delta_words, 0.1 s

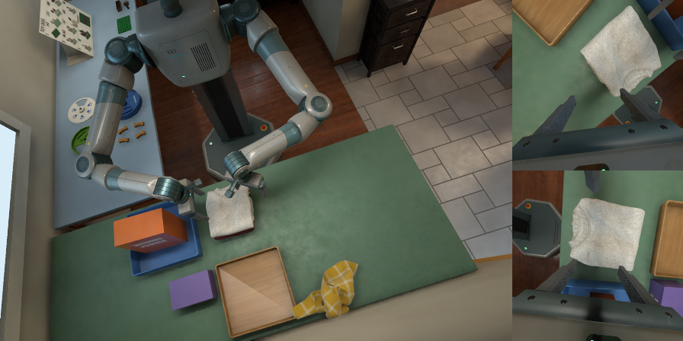R -396 1087 306, 14 99 3, 23 0 -97, 100. L -191 1063 356, 0 100 0, -94 0 33, 107. Base. Camera 1244, -15 91 38, 99 16 0

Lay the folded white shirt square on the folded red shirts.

R right 0 tipaway 0 L left 2 up 2 near 4 ccw 2
